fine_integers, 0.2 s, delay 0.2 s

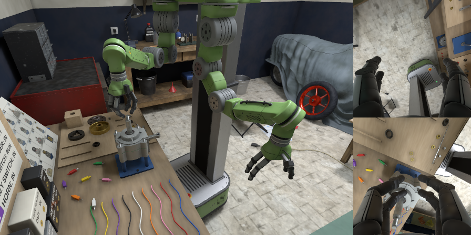R 466 77 213, 0 0 -100, -97 -26 0, 27, tips 19 -23 146, 18 20 147, -18 21 146, -18 -20 147. L 114 573 70, 0 0 -100, 85 -52 0, 126, tips 18 74 147, 18 -74 147, -18 -74 147, -18 74 147. Base. Camera 693 832 645, -47 -71 -52, -83 55 -1
46584,7698,21313,24876,-19148,-29,2685,1870,-2254,14638,1842,2030,14668,-1842,2087,14644,-1842,-2023,14666,11425,57303,7004,-27422,-15306,-56,12610,1842,7399,14658,1842,-7407,14654,-1842,-7407,14654,-1842,7407,14654,0,0,0

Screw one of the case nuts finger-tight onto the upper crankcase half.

45942,4213,12854,18767,-25140,-42,2197,1870,-2101,14691,1842,1907,14631,-1842,1881,14662,-1842,-1900,14630,11421,57287,6996,-27431,-15304,-45,12610,1842,7402,14657,1842,-7410,14652,-1842,-7410,14652,-1842,7410,14652,-1,-7,-2
